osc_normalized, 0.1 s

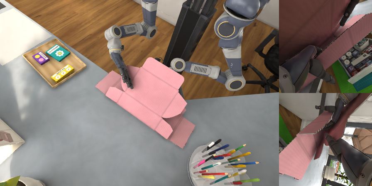R 466 -85 825, 77 12 -63, -12 99 4, 31, tips 57 103 75, 28 142 98, 6 155 99, -17 145 98, -40 123 85. L 374 92 750, 24 -2 -97, -97 8 -25, 96, tips 15 12 123, 21 -105 124, 4 -108 125, -12 -106 121, -28 -103 103. Base. Camera 807 282 1554, -45 -26 -86, -65 75 11

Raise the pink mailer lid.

[-0.021, -0.004, 0.002, 0.005, 0.002, -0.027, 0.39, 0.000, 0.000, 0.000, 0.000, 0.000, 0.000, 0.000, 0.000, 0.000, 0.000, 0.000, 0.000, 0.000, 0.000, 0.000, 0.000, 0.000, 0.000, 0.000, 0.000, 0.000, -1.00, 0.000, 0.000, 0.000, 0.006, -0.004, -0.005, 0.000, 0.000, 0.000, 0.000, 0.000, 0.000, 0.000, 0.000, 0.000, 0.000, 0.000, 0.000]
